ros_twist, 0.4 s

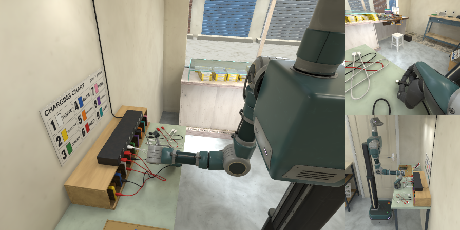R 346 -319 7, 17 -48 -86, -94 -33 0, 0, tips 17 35 106, 19 54 108, 7 44 64, -10 41 57, -22 41 52. Base. Camera 285 386 731, 8 -84 -54, -99 -12 3

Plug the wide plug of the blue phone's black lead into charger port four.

twist: {linear: {x: 0.002, y: 0.000, z: 0.039}, angular: {x: 0.00, y: 0.00, z: 0.00}}
gripper: {position: 0.000}
thumb: {thumb_x: 0.000, thumb_y: 0.000, thumb_z: 0.000}
index: {index_x: 0.000, index_y: 0.000, index_z: 0.000}
middle: {middle_x: 0.000, middle_y: 0.000, middle_z: -0.002}
ring: {ring_x: -0.002, ring_y: 0.004, ring_z: -0.003}
little: {little_x: -0.001, little_y: 0.002, little_z: -0.002}
cmd_vel: {linear: {x: 0.000, y: 0.000}, angular: {z: 0.000}}
